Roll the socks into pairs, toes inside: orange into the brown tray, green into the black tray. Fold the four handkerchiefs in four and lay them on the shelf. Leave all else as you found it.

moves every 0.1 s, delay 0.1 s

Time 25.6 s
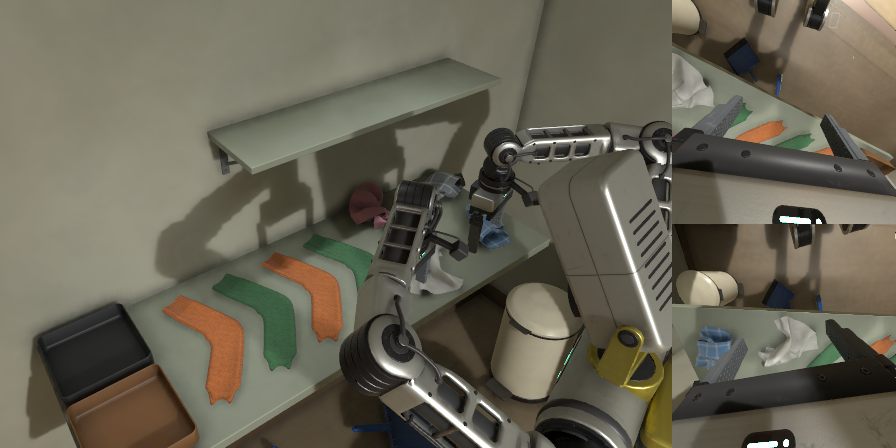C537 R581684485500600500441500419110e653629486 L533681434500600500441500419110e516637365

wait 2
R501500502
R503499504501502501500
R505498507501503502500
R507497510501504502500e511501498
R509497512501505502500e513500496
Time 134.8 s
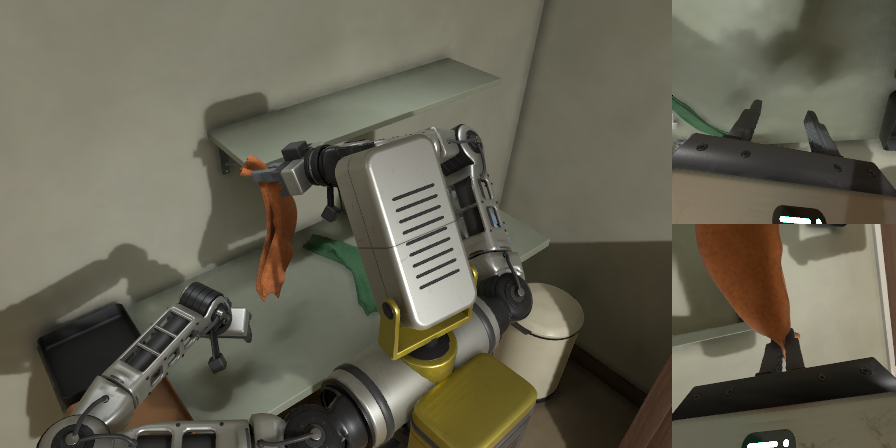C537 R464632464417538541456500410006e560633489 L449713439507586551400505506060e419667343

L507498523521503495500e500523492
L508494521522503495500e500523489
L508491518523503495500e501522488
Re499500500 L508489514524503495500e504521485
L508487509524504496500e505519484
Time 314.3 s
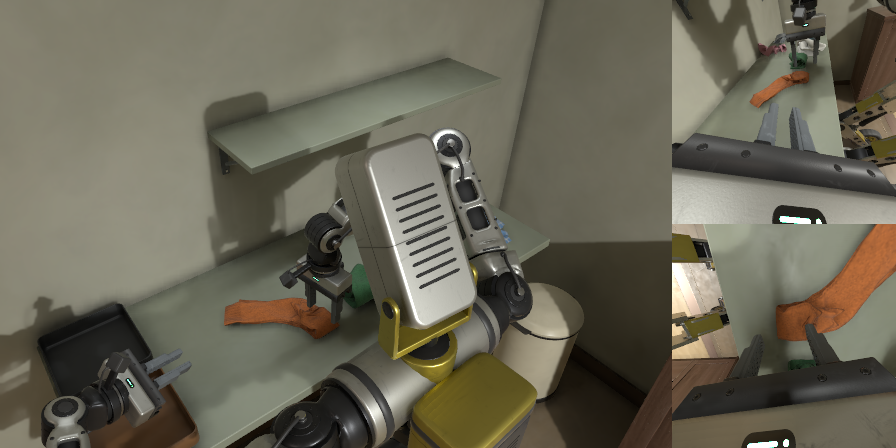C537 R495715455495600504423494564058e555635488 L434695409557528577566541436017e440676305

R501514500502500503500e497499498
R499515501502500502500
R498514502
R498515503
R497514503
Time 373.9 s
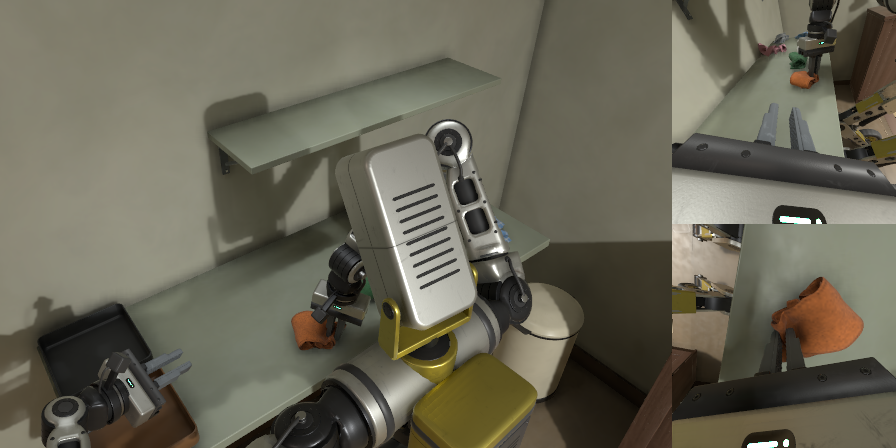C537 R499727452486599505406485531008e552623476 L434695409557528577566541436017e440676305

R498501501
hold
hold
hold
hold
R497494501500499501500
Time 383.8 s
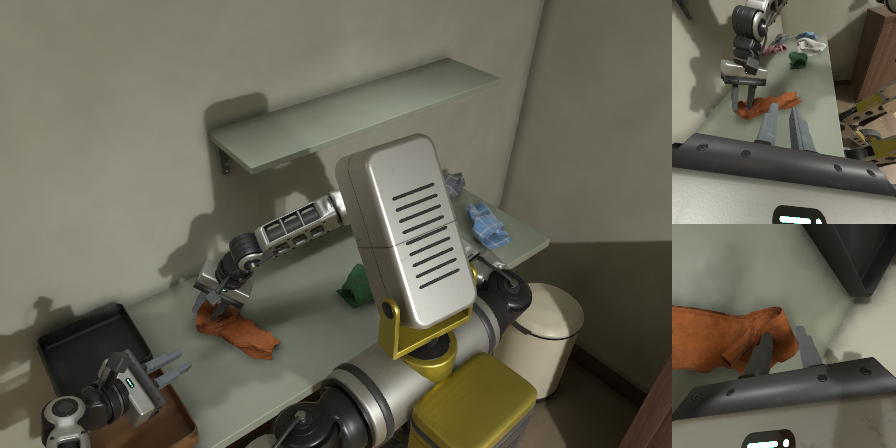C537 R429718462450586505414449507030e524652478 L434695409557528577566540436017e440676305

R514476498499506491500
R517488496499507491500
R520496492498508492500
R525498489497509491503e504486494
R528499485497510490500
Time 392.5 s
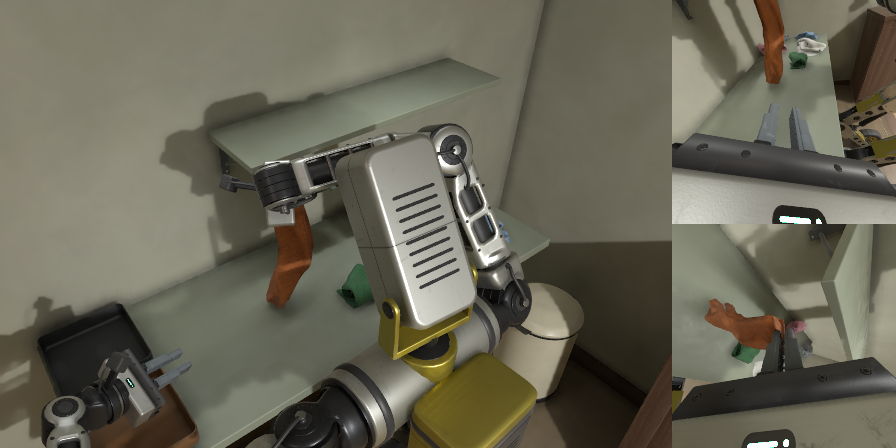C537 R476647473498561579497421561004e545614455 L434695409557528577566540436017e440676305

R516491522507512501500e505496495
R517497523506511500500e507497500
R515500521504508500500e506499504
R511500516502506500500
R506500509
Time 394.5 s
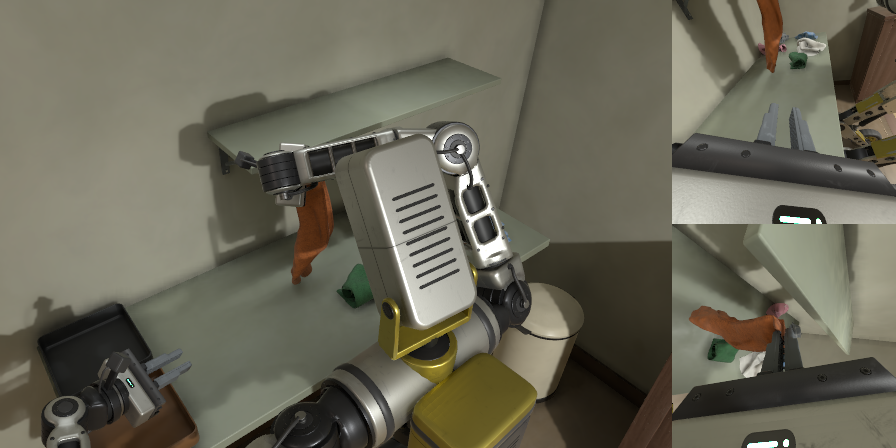C537 R484646484511555583507416554004e548613456 L434695409557528577566541436017e440676305

hold
hold
hold
hold
hold
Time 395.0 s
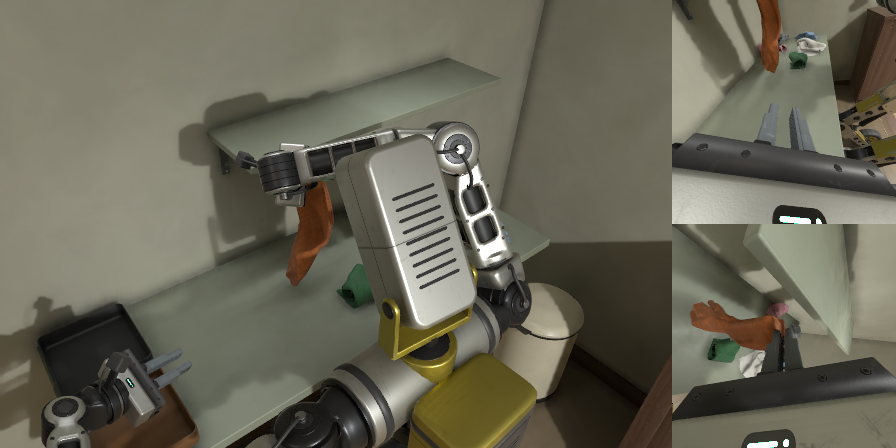C537 R484646484511555583507416554004e548613456 L434695409557528577566541436017e440676305

hold
hold
hold
hold
hold
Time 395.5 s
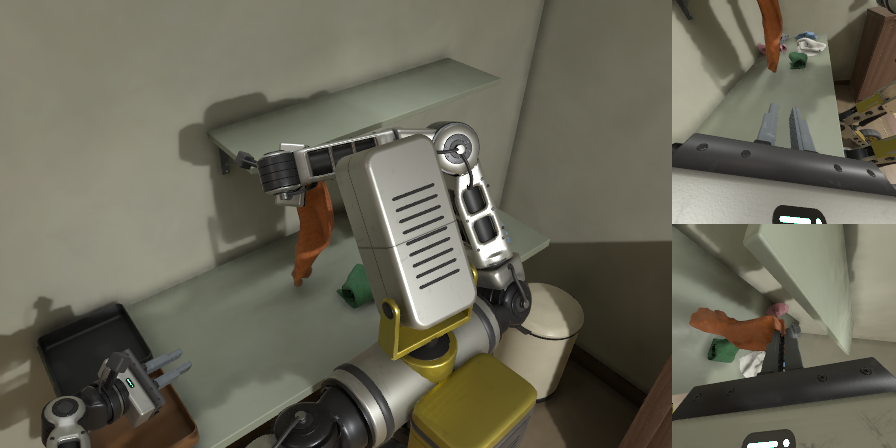C537 R484646484511555583507416554004e548613456 L434695409557528577566541436017e440676305

hold
hold
hold
hold
hold
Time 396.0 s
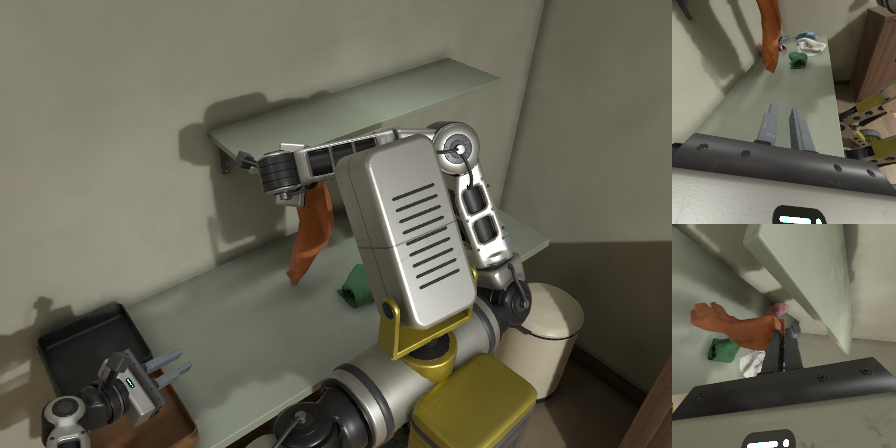C537 R484646484511555583507416554004e548613456 L434695409557528577566541436017e440676305

hold
hold
hold
hold
hold
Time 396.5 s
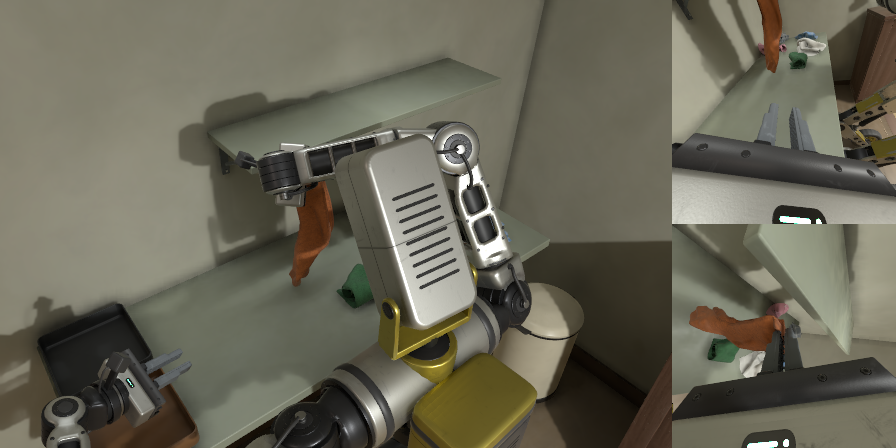C537 R484646484511555583507416554004e548613456 L434695409557528577566541436017e440676305

hold
hold
hold
hold
hold
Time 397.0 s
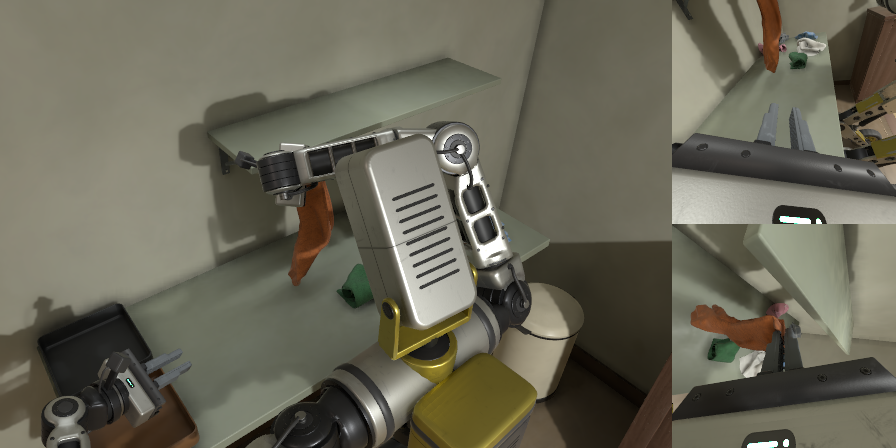C537 R484646484511555583507416554004e548613456 L434695409557528577566541436017e440676305

hold
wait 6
Re498504508
Re496507514
R500503501
R502507502501501500500
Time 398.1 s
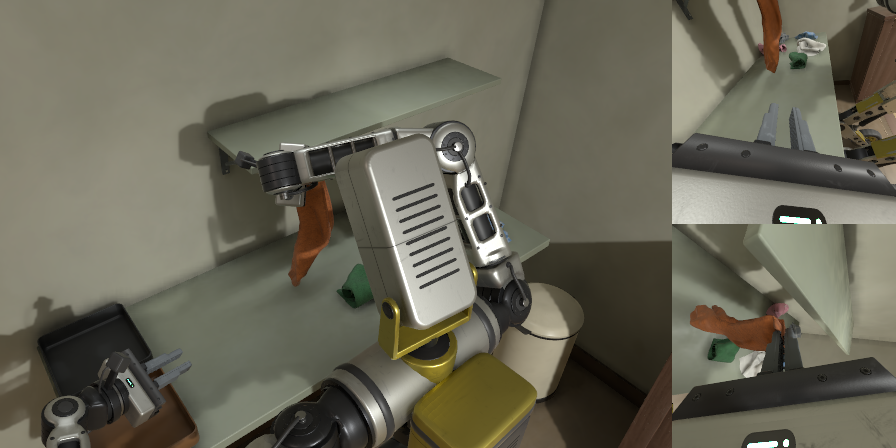C537 R484646484511555583507416555004e547615459 L434695409557528577566541436017e440676305

R502512502501502501500e501498497
R501517500500502501500e500497493
R499520494499502500500e496500494
R496520487
R494519482498502500500
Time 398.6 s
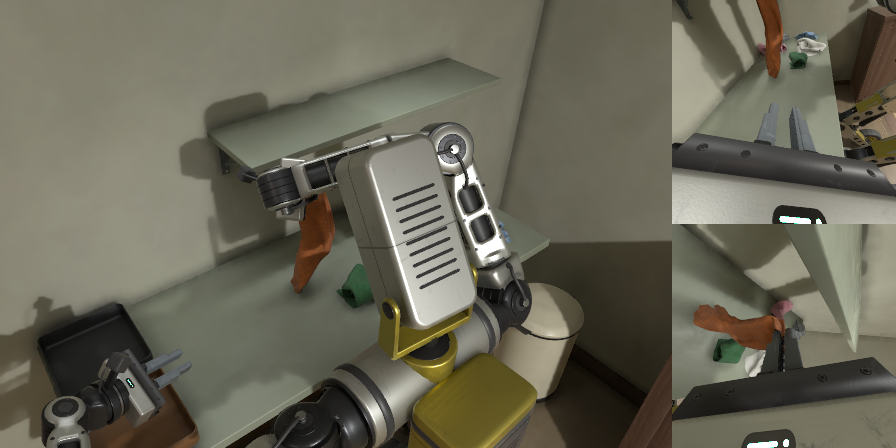C537 R484656480514555582509417554004e545615457 L434695409557528577566540436017e440676305

R494518480497502501500
R494517480497502501500
R495517480497502501500e487507499
R494517480496502501500
R494518481496501501500
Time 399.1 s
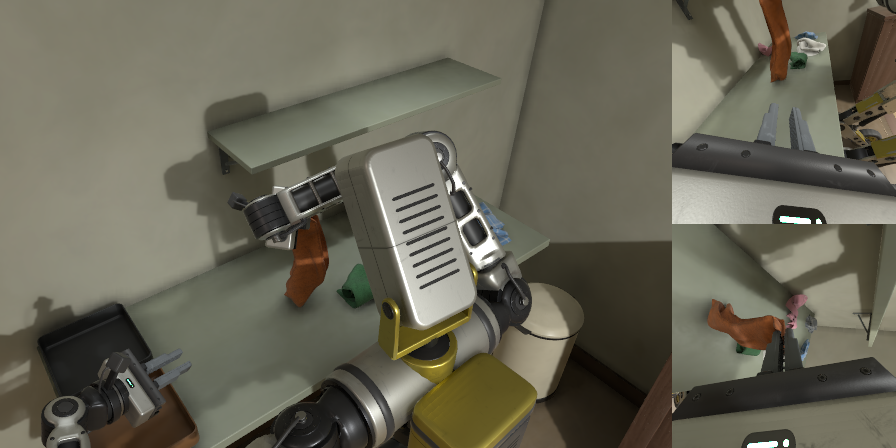C537 R480666469516561578512421560004e537618455 L434695409557528577566541436017e440676305

R495518482496501501500
R495519483496502501500
R495521484496502501500
R495522485496502501500
R495522485496502501500
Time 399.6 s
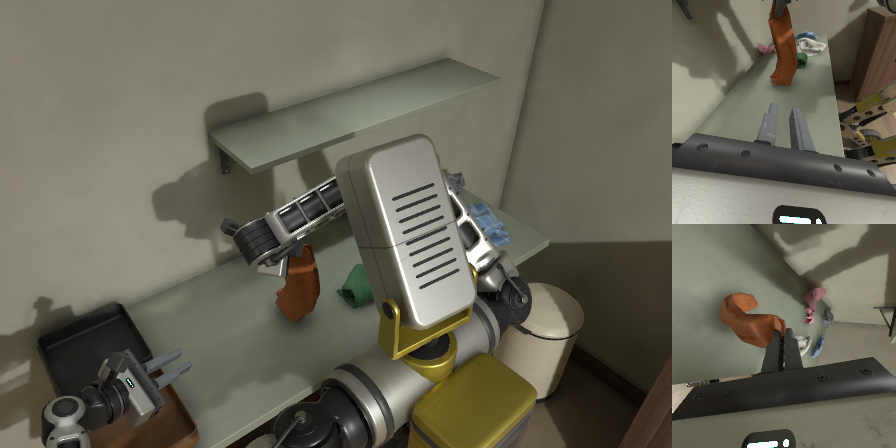C537 R478678460517567573516425565004e531622453 L434695409557528577566541436017e440676305

R495522485496501501500
R496522485496501501500
R496522485496502502500
R495521485496502502500
R495521485496502501500
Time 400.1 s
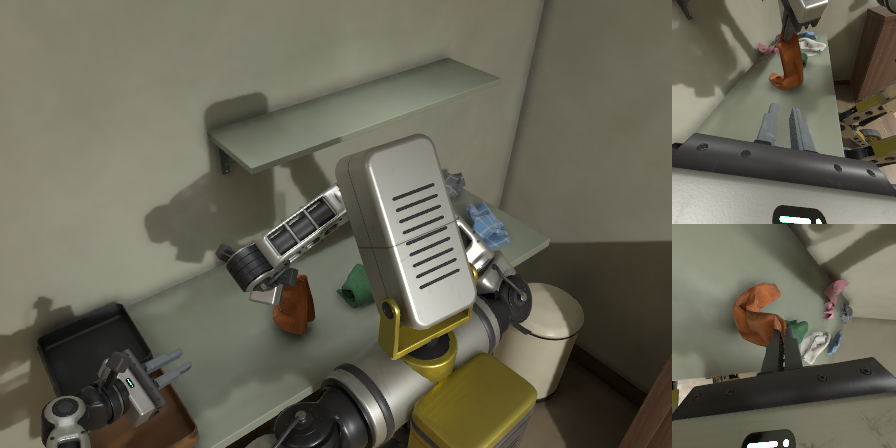C537 R475690452518572567519431569004e525627451 L434695409557528577566541436017e440676305

R494520484495502501500
R494520482494502502500
R495520481493502503500e490513503
R495520481492503503500e489518509
R494519480491503503500e489519509
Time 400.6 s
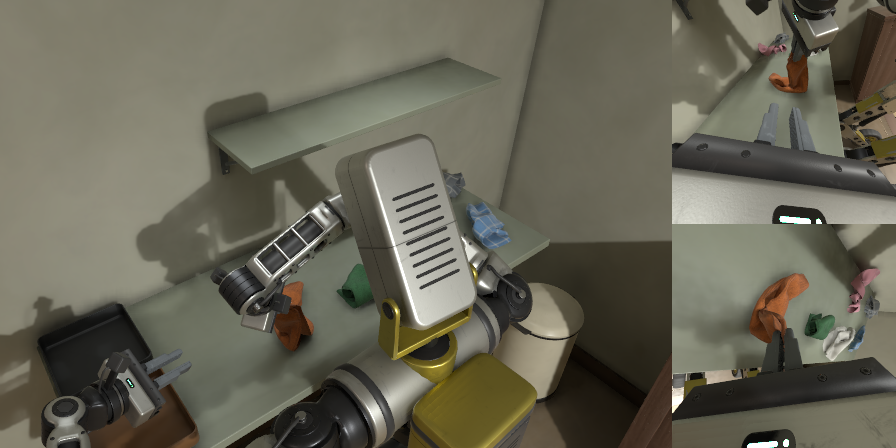C537 R472701441518581556525441577004e518635452 L434695409557528577566540436017e440676305

R494518479491503503500e490517506
R494518478491503503500e491516504
R494518479492503503500e491516503
R494517479492503503500e492517504
R494515478490503504500
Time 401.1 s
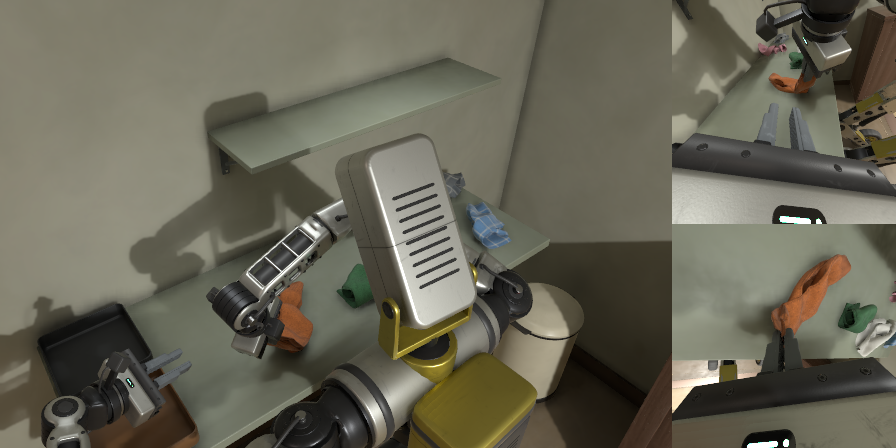C537 R470710430516589543532454583004e513644454 L434695409557528577566541436017e440676305

R494514478489503505500
R493513478488503505500e496514507
R493512477487503506500e496516509
R493511478487503506500
R493510479487503506500
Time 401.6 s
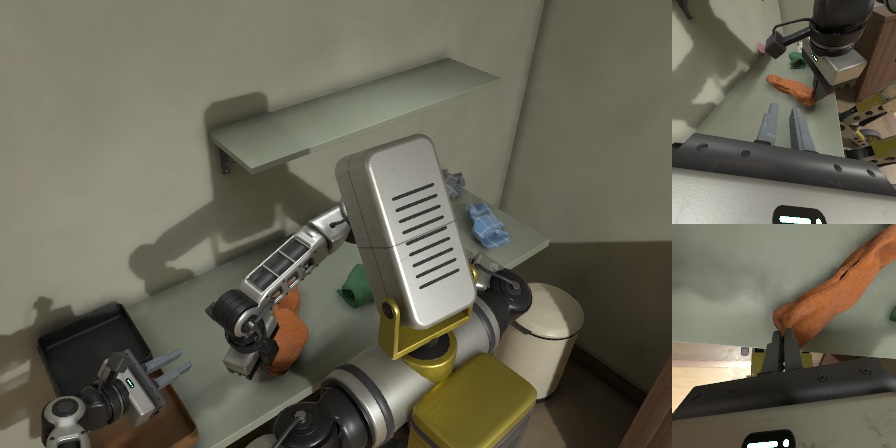C537 R466717417508598518541480589004e511651457 L434695409557528577566541436017e440676305

R494508483490503505500
R496505488493502503500
hold
R500500499499500501500
hold
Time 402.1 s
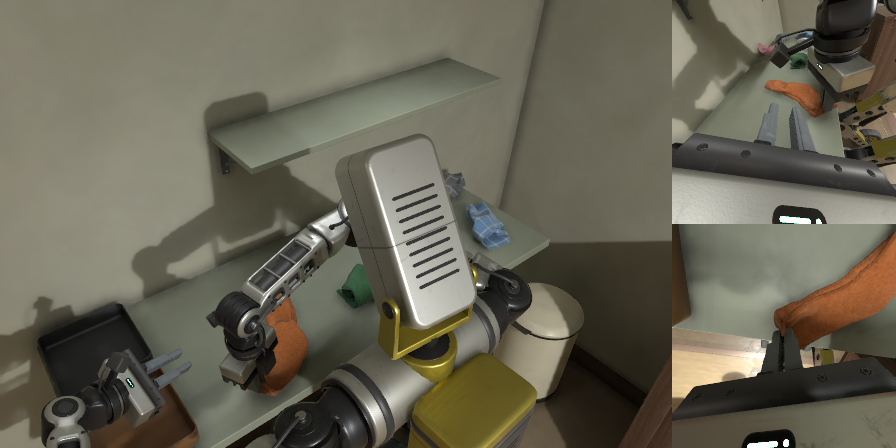C537 R464719412505599510544489589004e511654459 L434695409557528577566541436017e440676305

hold
hold
R500499501497499501500
R501497501494499502500
R502496502491498504500
R502495503488498505500
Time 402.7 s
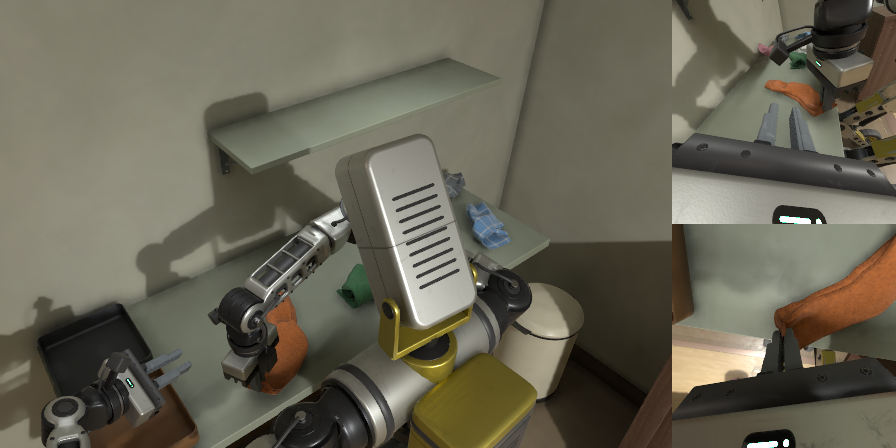C537 R465718413501600502542498591004e513654464 L434695409557528577566541436017e440676305

R502495504487498506500
R502496504487498506500
R502497504487498505500
R502498505487498505500
R502499505487498506500
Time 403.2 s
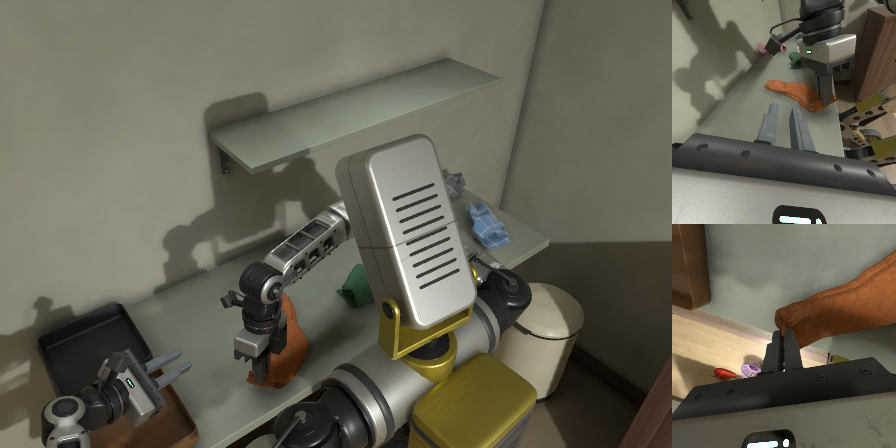C537 R466716415492597479538522590004e522660479 L434695409557528577566541436017e440676305

R502499506487498506500
R502499507487498505500
R502499507487499505500
R502499506487499505500
R502499507487498505500
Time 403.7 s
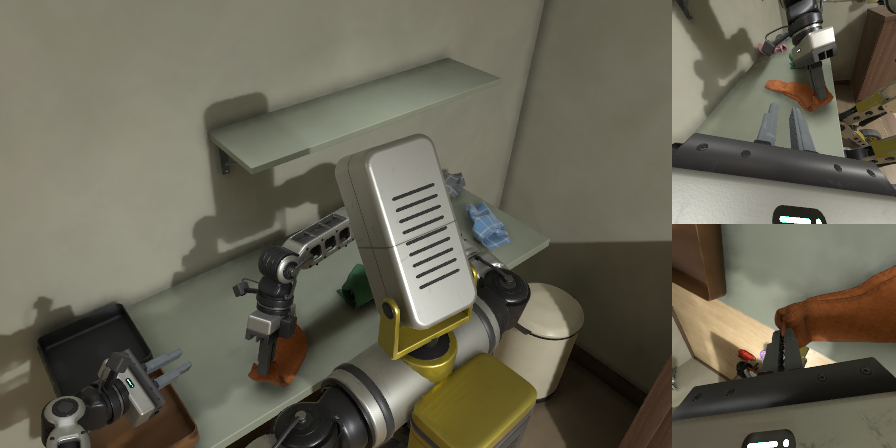C537 R467715418483588455532548582004e532671491 L434695409557528577566541436017e440676305

R502501507487498505500
R502504507487499505500
R502506507487499505500
R502506507487498505500
R502507506489499504500
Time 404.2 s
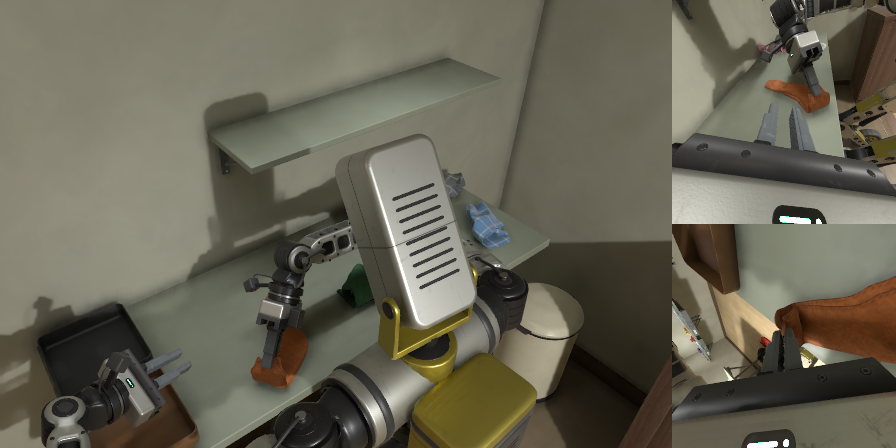C537 R468718423477570433523571567004e542685497 L434695409557528577566541436017e440676305

R502508506492500503500
R502510505494500502500
R502510504494500502500
R501508504495500502500
R500506502497500501500
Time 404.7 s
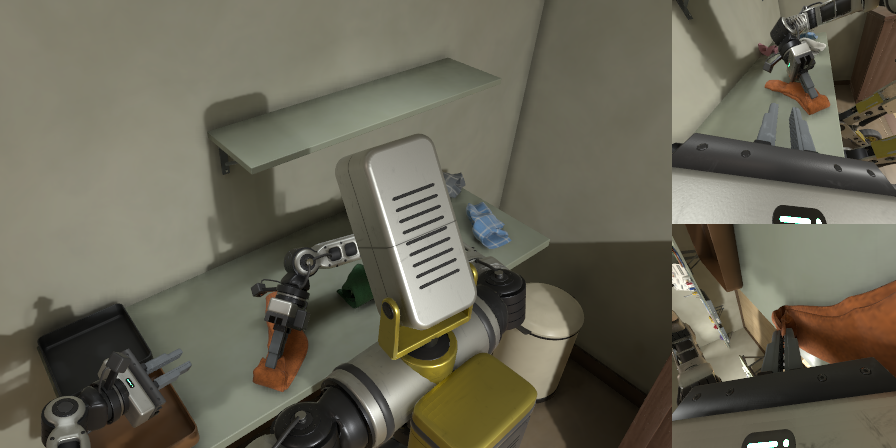C537 R469722425474561425520579558004e548695498 L434695409557528577566541436017e440676305

R500504501
R500501500499500500500
R500500500
hold
hold
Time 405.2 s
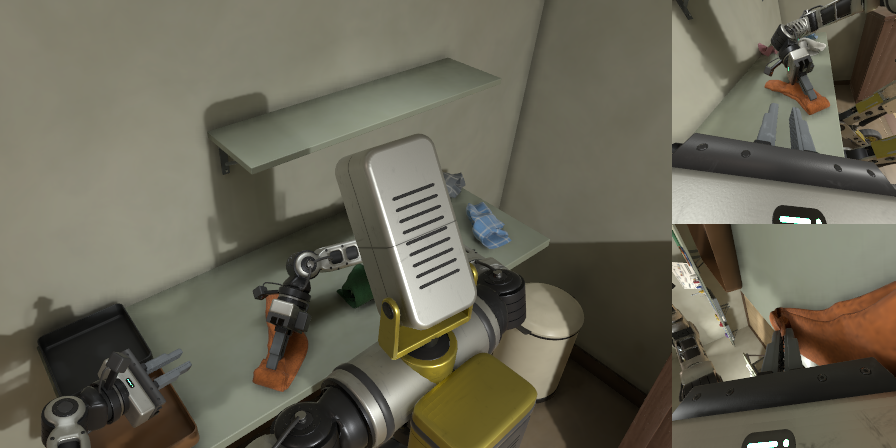C537 R469723426474559423519581556004e548696498 L434695409557528577566541436017e440676305

R501501501
R502501502
R503501504
R503501505500499500500
R503502504
R502501502500500500510
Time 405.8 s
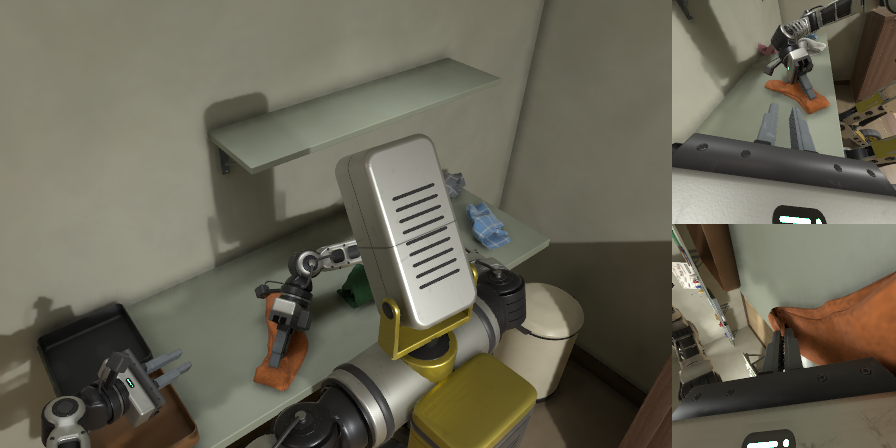C537 R470724428475559423519581556004e550696499 L434695409557528577566541436017e440676305

R501499500500500500506
R500498499
R499498498500500500504
R499497498500500500512
R499497498
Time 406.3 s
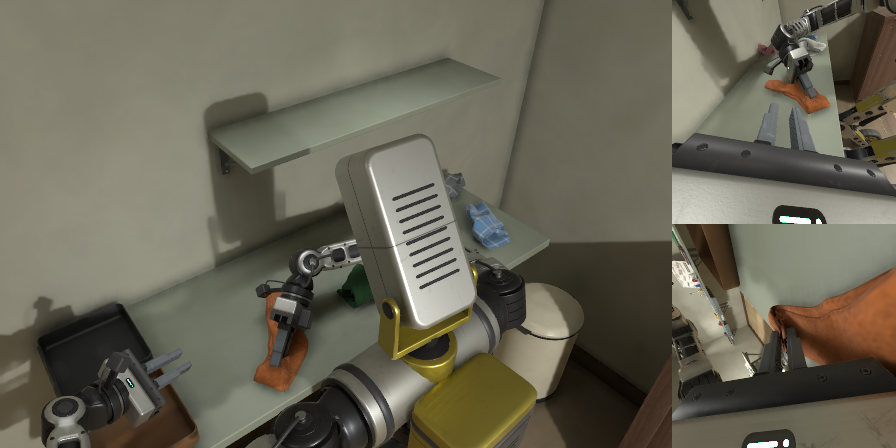C537 R470723427475559423519581556022e550696499 L434695409557528577566541436017e440676305

hold
R500499499
R500498500
R501497503501500500500
R502495505502500500503
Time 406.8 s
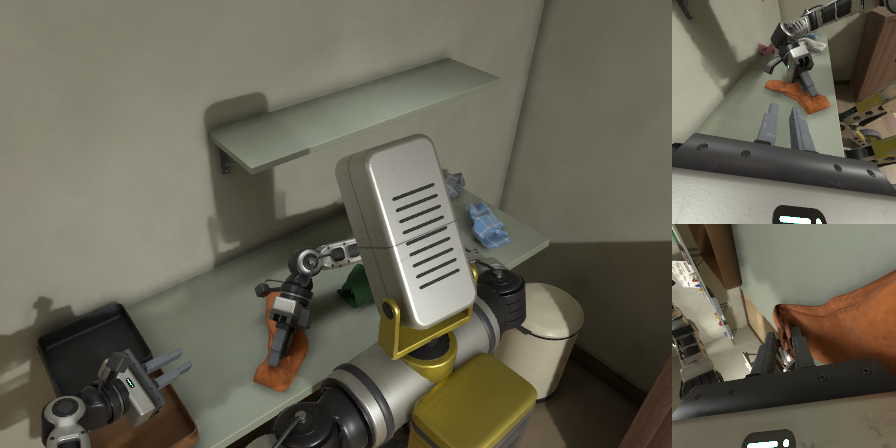C537 R470722427475559423519581556022e550695499 L434695409557528577566541436017e440676305

R502494506502500500500
R502494506502500499500
R502495506502500499500
R502494507502500499503
R502494507502500499500
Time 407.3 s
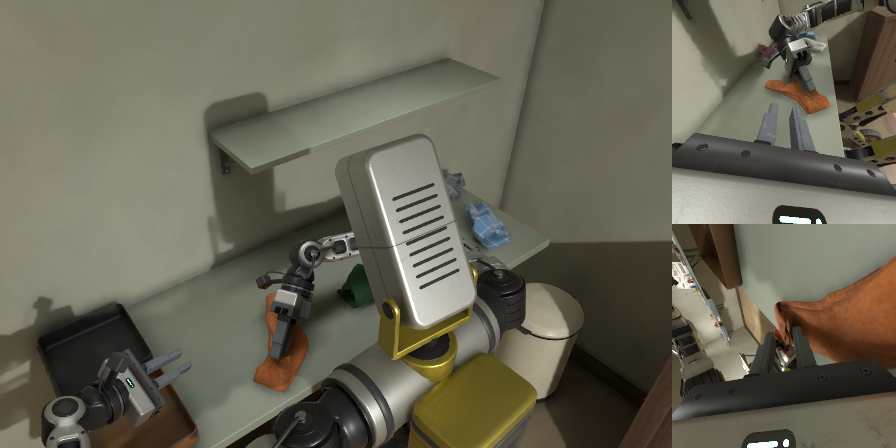C537 R471719430475562426520578559028e551692500 L434695409557528577566541436017e440676305

R502495505502500499500
R501497503
hold
hold
hold
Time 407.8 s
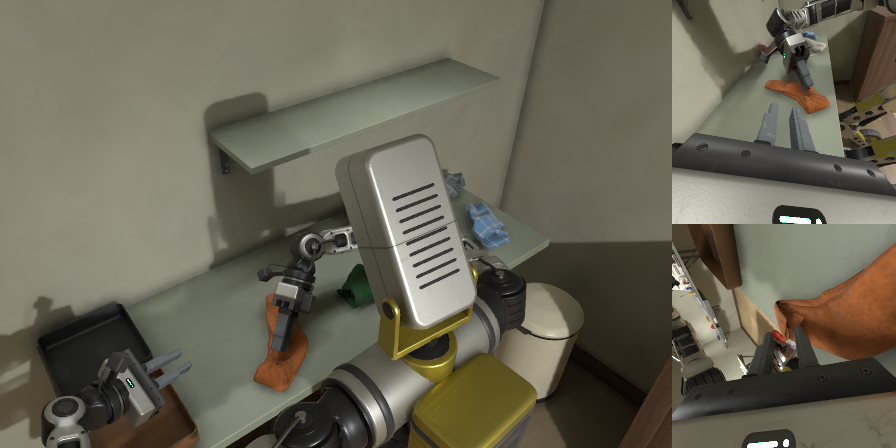C537 R472717432476564427520577561028e551690500 L434695409557528577566541436017e440676305

hold
R500500499501500500500
R500498499503500499500
R500497498506500498503
R499496496510500497500
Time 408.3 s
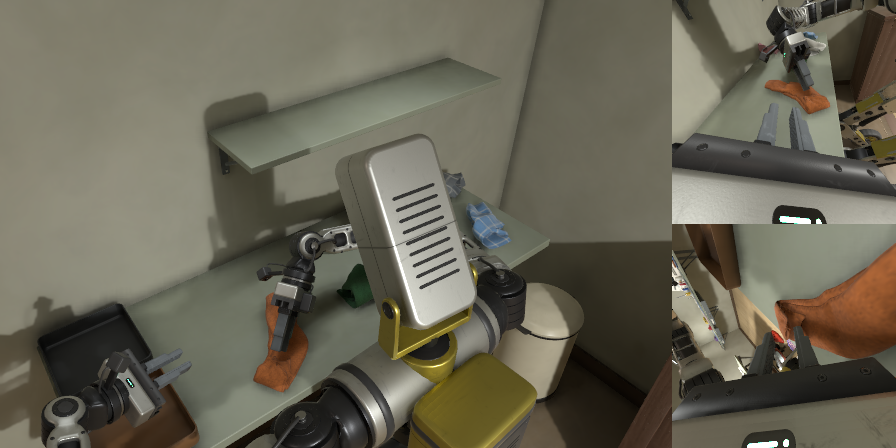C537 R472717432477568431521573565031e550687500 L434695409557528577566541436017e440676305

R499496495513500495500
R499496494514500495500
R499497494514501495504
R498499494514501495500
R498501494514500495503
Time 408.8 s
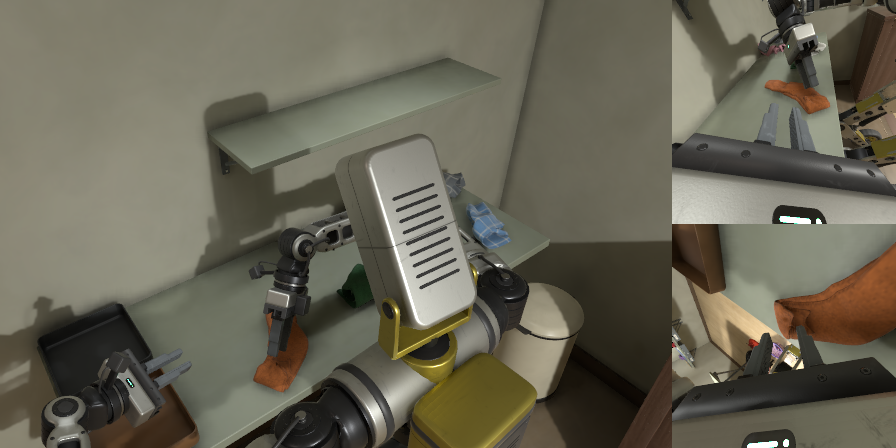C537 R471715428484587453528549582038e540674496 L434695409557528577566541436017e440676305

R498502493514500495500
R498502493514500495500
R497502492514500495500
R497503492514500495504
R498503492514500495500
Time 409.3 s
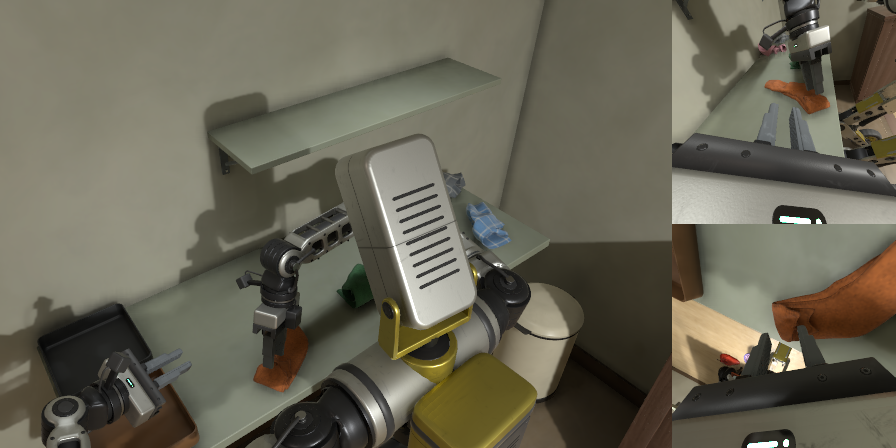C537 R470716424493597479531522592042e528663486 L434695409557528577566541436017e440676305

R498503493514500495500
R498503494513500495500
R499504495512500496504
R499508495512500496500
R499510495512500496500
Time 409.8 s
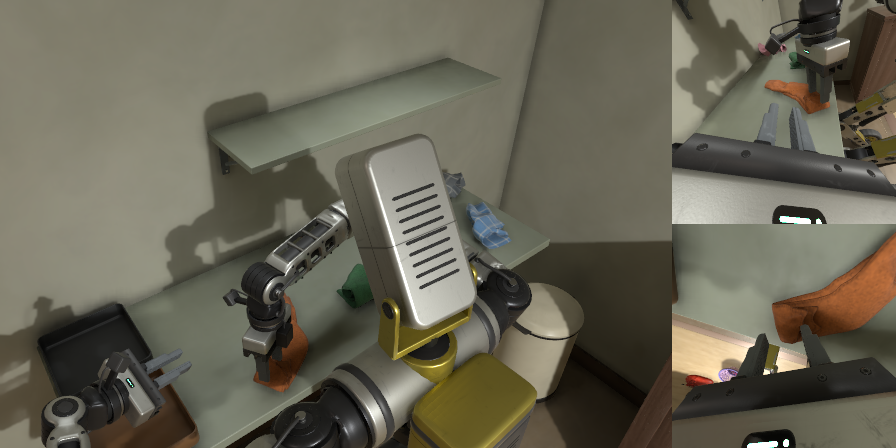C537 R469720421501600503532496595046e518656473 L434695409557528577566541436017e440676305

R499511497510500497500
R500512499507499498500
R500513500
R500513500501500499500
R500510500
